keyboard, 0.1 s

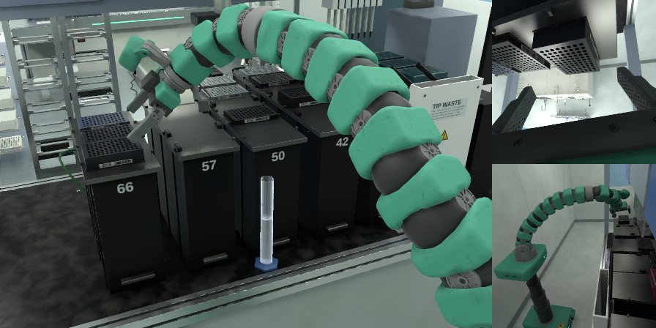R -246 390 992, -72 69 -1, 19 18 -96, 110. Camera 1697, 0 45 89, 100 1 0

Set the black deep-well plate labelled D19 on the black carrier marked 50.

> a1 f1
